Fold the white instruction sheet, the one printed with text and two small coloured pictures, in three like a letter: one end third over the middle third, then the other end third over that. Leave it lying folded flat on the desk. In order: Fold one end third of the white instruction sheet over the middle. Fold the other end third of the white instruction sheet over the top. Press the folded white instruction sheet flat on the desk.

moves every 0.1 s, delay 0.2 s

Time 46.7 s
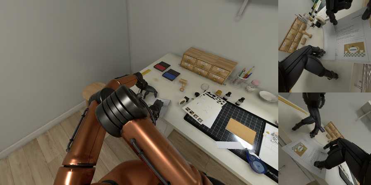C548 R529654358517592535552461576032t513509604i512570606m505536562r492534555e489556289 L521661389498600500402498480075t513504604i518417605m503417606r490416602e464590323

R500525499509499496500t500499500i499500500m500500501r500500501e496533517
R508516511i499500500e507517520
R510505515501500499500i500501500e508506515
R510500516e508502512
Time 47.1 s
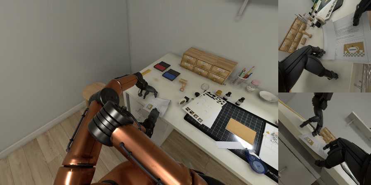C548 R525663352524582552546443568027t513512604i512567606m505537562r492534555e480571289 L521661389498600500402498480075t513504604i518417605m503416605r490416602e464590323

R509500514e507501510 Lm500499500
R506500508e504500505
Re501500501
hold
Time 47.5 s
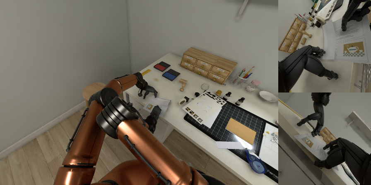C548 R529664359525581553545442568030t513510604i512568606m505536563r492534556e484573294 L521661389498600500402498480075t513504604i518417605m503416605r490416602e464591323

Li499499500
Lm500500501
Rt500503500i500497500r500500499
R500499499t500505500i500495500m500500498r500500498
R499498498499500501500t500501500i500499500m499500500r500499500
R498498498t500505499i501495499m500500499r500500499
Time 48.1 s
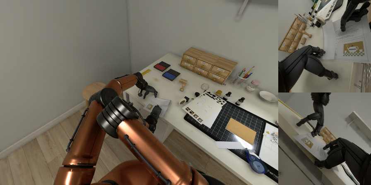C548 R529664359525581553545442568028t513511604i512567606m505536563r492534555e484573295 L521661389498600500402498480076t513504604i518417605m503416605r490416602e464590323

R499499498t500503500i500496500m500500501r500500501 Li500500501m500500501
R499499498t500502500i500496500
R499498499t500503500i500496500m500500498r500500499
R499498499499500500500t500504500m500500501r500500501 Lm500501502
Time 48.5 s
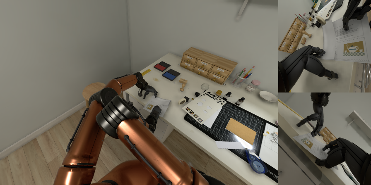C548 R529663358524582552546443568021t513516604i513562605m505536562r492534555e484572294 L521661389498600500402498480076t513504604i517417606m503416605r490416602e464590323

R499499498i500495500m500500501
R499499498t500504500r500500501
R499498499500500501500t500503500i500495500 Li500500499m500501501
R498498499t500504500i500496500
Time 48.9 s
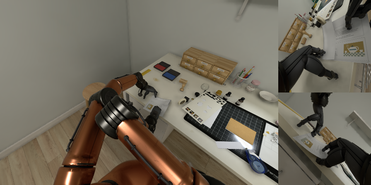C548 R528663357524582551546444569016t513519604i513558605m505536562r492534556e484570293 L521661389498600500402498480075t513504604i517417606m503417606r490416602e464590323

R498499498i500495500 Lm500501500
R499499498499500500500t500504500i500496500
R499498498t499504500i500495500
hold
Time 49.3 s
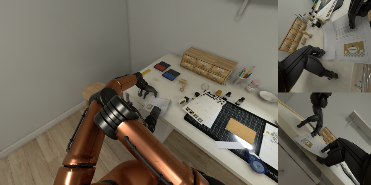C548 R527662356523583551546444569009t513523604i513553606m505536563r492534556e484569293 L521661389498600500402498480075t513504604i517417605m503417606r490416602e464590323

R499499498t500504500i501494500
R499499498499500501500t500504500i501494500
R500496500496500503500t500504500i501494499
R502492504491500506500t500504500i501494499
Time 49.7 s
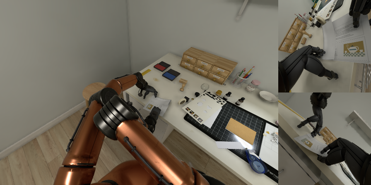C548 R527661355523583551546445569004t512526604i513549606m505536563r492534556e484568292 L521661389498600500402498480075t513504604i517417605m503417605r490416602e464590323

R504489507486500509500t500504500i501495499
R505488507484500510500t500505500
R506488508484500510500t500505500i500496499
R507489509485500510500t500506500
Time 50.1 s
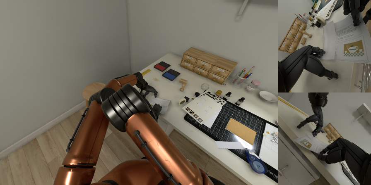C548 R527659356516590540550458575000t513530605i514543605m505536563r492534556e491558293 L521661389498600500402498480075t513504604i517417605m503417605r490416602e464590323

R507490511485500511500t500507500
R508490511484500511500t500506499i500497499
R508491512484500510500t501508497i501493498m500500498r500500498
R507494512485500510500t501509497i502491497m500500497
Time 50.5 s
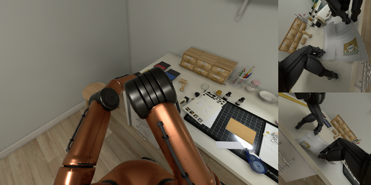C548 R529654359502598518555484582000t512532606i514543606m505536563r492534556e505546294 L521661389498600500402498480075t513504604i517417605m503417605r490416602e464590323

R508496513485499511500r500500497
R509496514484499511500m500500497
R509497514484500510500r500500498
R508500513484500510500m500500498r500501498
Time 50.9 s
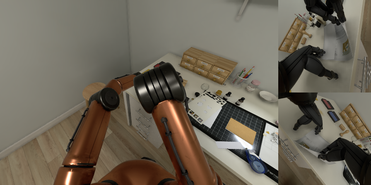C548 R533651364484598492555515582000t513532606i515542605m505536560r492534553e511545297 L521661389498600500402498480075t513504604i517417605m503417605r490416602e464590323

R509502513485500511500
R510503514485500511500
R509504513485500510500
R507505511487500508500
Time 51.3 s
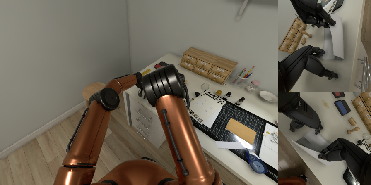C548 R536651370469590470550542575000t512532606i515542605m505536558r492535551e516552305 L521661389498600500402498480075t513504604i517417605m503417605r490416602e464590323

R506506510489500508500
R506507509490500507500
R506506508494500504500i500493497
R503505505503500498500t500505498i499498499m500500502r500499502
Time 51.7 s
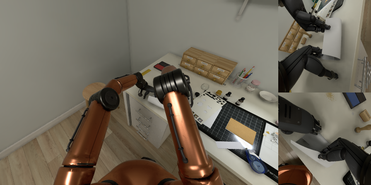C548 R539653374459579454544561566000t512532606i515542605m505536558r492535551e525561314 L521661389498600500402498480075t513504604i517417605m503417605r490416602e464590323

R501503502511500493500t500498499i498506500m500500504r500499504
R500501501514500491500t501496499i499509501m500500504r500499504
R501502502514500491500t501497499i499510500m500500503
R502503502514500491500t501495499i499511499
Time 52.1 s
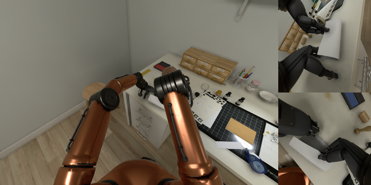C548 R540655376463583459546555569000t512530605i514543605m505536560r492534554e526563316 L521661389498600500402498480075t513504604i517417605m503417605r490416602e464590323

R501503502514500491500t501494499i499508499
R501502502514500491500t500493499i499507500
R501502502514500490500t500494500i499506501
R500502501514501490500i500504500
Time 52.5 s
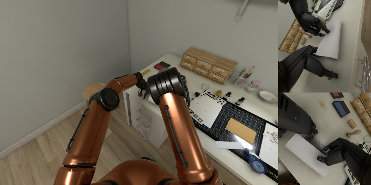C548 R541656377474594478552533579008t513525604i513553605m505536562r492534555e520558311 L521661389498600500402498480075t513504604i517417605m503417605r490416602e464590323

R500501500515501490500t500495500i500505500
R501500500515500490500t500495500
R501500500513500491500
Rt500497500
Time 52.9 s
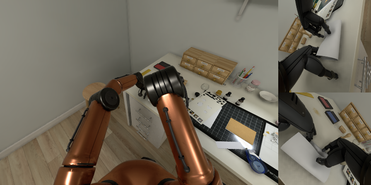C548 R542657378489599499556507583016t513519604i513559605m505536562r492534555e517554307 L521661389498600500402498480075t513504604i517417605m503417605r490416602e464590323

hold
R500500501
Rt500501501
R499500500504495496500
R498498499513485489500t500502501
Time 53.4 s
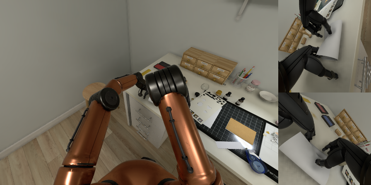C548 R542657379495600508556496583021t512515604i513561606m505536562r492534555e517553307 L521661389498600500402498480075t513504604i517417605m503417605r490416602e464590323

R496496498521476485500e536494507
R494495498525470486500t500502500
R492497498524465490500 Lm501501501
R493499497519462496500t500501499
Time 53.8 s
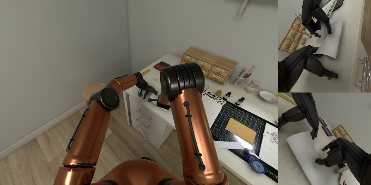C548 R541656379507595529530470591019t513517605i513561606m505536562r492534555e527551308 L521661389498600500402498480075t513504604i517417605m503417605r490416602e464591323

R495500497513460501500e541515512
R497500498506459502500e539514508
R497502499500458500500
R497504500493458496500e521510504
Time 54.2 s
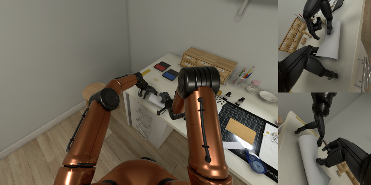C548 R538655378491585551485448584017t513519604i513561606m505536562r492534555e542556314 L521661389498600500402498480075t513504604i517417605m504417605r490416602e464591323

R498506500486464490500e502506503
R497509501479477481500t500499500e480498501 Lm500501501
R496510503477490476500e466495499
R496511504482497479500e465500500
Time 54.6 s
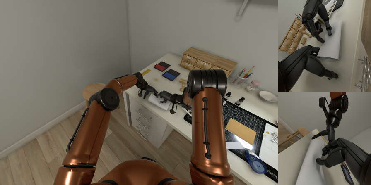C548 R535657377472592526433462564017t513519604i513561606m505536562r492534555e550560315 L521661389498600500402498479075t513504604i517417605m504417605r490416602e464590323

R498513503487500484500e473506502
R500512502493501491500e484507503
R500509501497500496500t500499501 Lm500501501
hold
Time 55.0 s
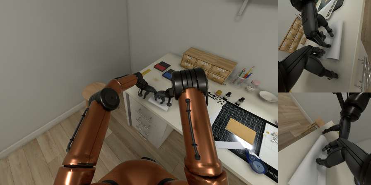C548 R535662378498600501424498565018t513518604i513561606m505536562r492534555e538560316 L521661389498600500402498480075t513504604i517417605m504417605r490416602e464590323

hold
R501502500
hold
L499503499
R501502500499500501500 L498497502m500502501
R501502501497500503500 L496489506499498501500
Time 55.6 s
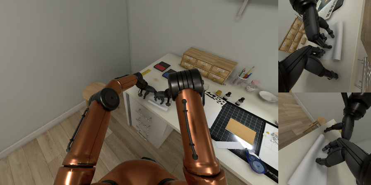C548 R535663378500600500424500565018t513518605i513560605m505536562r492534555e536561316 L521661389498600500402498480075t513504604i517417605m503417605r490416602e464591323

R501502501494500506500 L492479514498492498500
R501502501491500507500t499499500 L489475515498487496500m500500499
R502503501491500508500 L488484499499488495500m500499499
R502503500492500508500 L489494483500491494500
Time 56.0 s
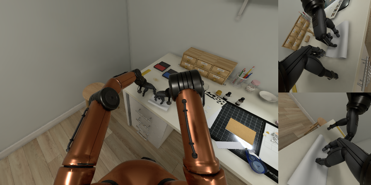C548 R535663378495600493424500565018t513518605i513560605m505536562r492534555e537563317 L518655393500600498404499472074t513504604i517417605m504418606r490416602e464590323

R501502500493500507500i500501500 L488497475500491494500
R500502500495500504500t499499500 L487498470501490493500
L487499466502488492500
R500502499 L498505469502484493500
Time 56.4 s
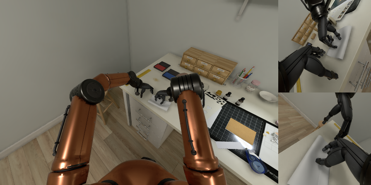C548 R535663378486598483424500565018t513518605i513560605m505536562r492534555e540569320 L515652387507600498409506459075t513504604i517417605m504417605r490416602e452578321

L511511475502481495500
Ri499501500 L517514479503480496500
Rt499499500 L514515481503482497500
R500502499 L507519487502489498500
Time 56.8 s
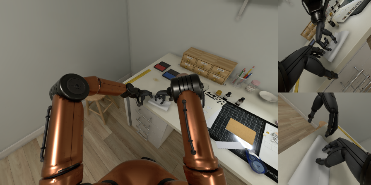C548 R535663378485597481424501565018t513518605i513560605m505536562r492534555e540570320 L515655374518598506424517437075t513504604i517417605m504417605r490416602e441568317

Rt499498499 L501521493
Ri500501500 L497517497
L498511497
Rt500499500 L499506498
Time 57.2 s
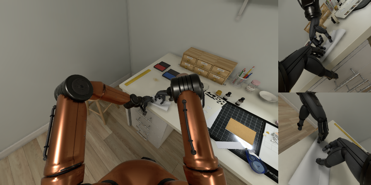C548 R535663378485597481424501565018t512518604i512561605m505536562r492534555e540570320 L517663369519598511434521428075t513504604i517417605m504417605r490416602e444570318

Rt501502501i501497500m500500499 L500502498i500502501
Rt501503500i501496499m500500498r500500498 L504494498
Rm500500497 L510486496i500503501
Rt500503500i500496500m500500497r500500497 L519486490m500502500
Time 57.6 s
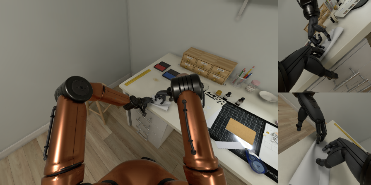C548 R535663378485597481424501565018t512518604i513561605m505536562r492534555e540570320 L517664369520597511434522428077t513504604i517415605m504415605r490416602e442572318

L522493487m500501500
Rt500502500m500500498r500501498 L514505491
Rt500503500i500498500 L505513496i500499500m500499500
L499513498
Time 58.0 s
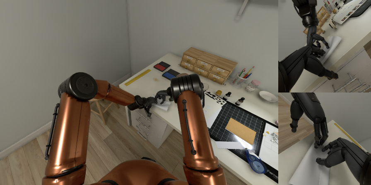C548 R535663378485597481424501565015t513519604i513557605m505536559r492534552e540570320 L524660365519598511434521428074t513504604i517418606m503417605r490416602e448567317

Ri500499500m500500501r500500501 L498509497
L499506498i500501500
Rt500502500m500500502 L500502498m500502500
Rr500500501 L504494498i500504500
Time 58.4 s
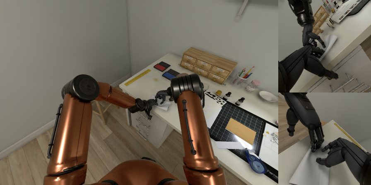C548 R535663378485597481424501565014t513520604i513557605m505536558r492534552e540570320 L524664364519597511434522428077t513504604i517414605m504415605r490416602e449570319

Rr500500501 L510487496
Rt500502500m500500501 L519487490i501503501
Rr500500501 L523493486i500500501
Rm500500501 L515505490i500499500
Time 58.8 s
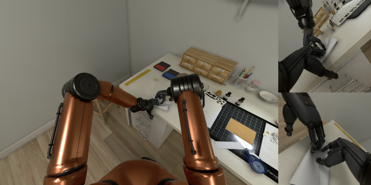C548 R535663378485597481424501565014t513519604i513556605m505536560r492534553e540570320 L527661362519598511434521428074t513504604i517418605m504417605r490416602e451568318

L504513496e501512505
L499513498
L498510498
hold
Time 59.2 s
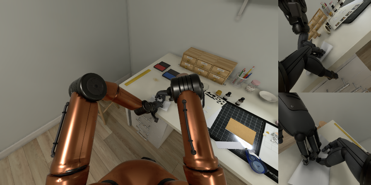C548 R535663378485597481424501565014t512520605i513556605m505536560r492534554e540570320 L533663359519598511434521428075t513504604i518416605m504417605r490416602e456568318

L500502498i500503501
L504494497m499501501
L510487495i501504501m500502501
L519487490i501504501m500502501
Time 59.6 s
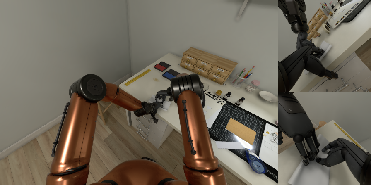C548 R536663378485597481424501565014t513520605i513556605m505536561r492534554e540570320 L533664358519597511434522428077t513504604i517415605m503416604r490416602e455570319

Rm500500501r500500501 L522494487i500501500m500501500
L514505491i500499500
L504512496m500499500
L498513498
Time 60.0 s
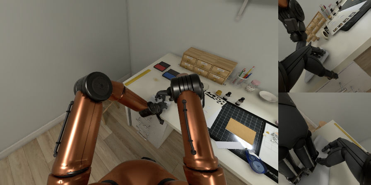C548 R535663378485597481424501565014t513520605i513556605m505536561r492534554e540570320 L539660354519598510434521428074t513504604i518419606m503418605r490416602e462565316

L498509498
L499506497
L499503498
L499497499i500503501m500503501
